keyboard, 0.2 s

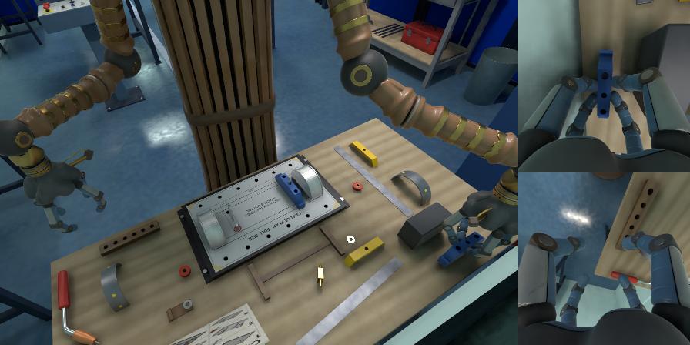R -577 660 467, 0 100 0, 6 0 -100, 95, tips 0 -57 179, 57 0 178, 1 58 178, -57 0 179. L 532 752 365, -13 97 -18, -96 -8 28, 34, tips 0 30 174, 20 -5 177, 3 -24 173, -22 5 178. Base. Camera 813, -5 75 66, 100 6 0

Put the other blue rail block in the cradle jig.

R> x1 L> d5 r34 w7 x16 index 0 1 0 middle -1 -1 0 ring 0 -1 0
